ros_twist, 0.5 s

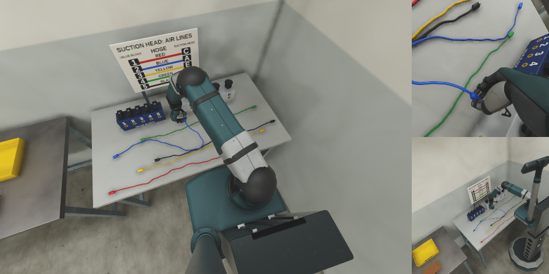R 604 148 71, 14 -57 -81, 0 82 -58, 10, tips 15 35 124, 23 60 125, 6 61 124. Base. Head -15 62. Camera 2 157 927, 45 -12 -88, -25 -97 0

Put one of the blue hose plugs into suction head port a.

twist: {linear: {x: 0.018, y: 0.029, z: -0.024}, angular: {x: -0.02, y: 0.03, z: 0.11}}
gripper: {position: 0.000}
thumb: {thumb_x: -0.001, thumb_y: -0.007, thumb_z: 0.004}
index: {index_x: 0.001, index_y: 0.003, index_z: 0.001}
middle: {middle_x: 0.000, middle_y: 0.002, middle_z: 0.002}
cmd_vel: {linear: {x: 0.000, y: 0.000}, angular: {z: 0.000}}
head: {pan: 0.00, tilt: 0.00}
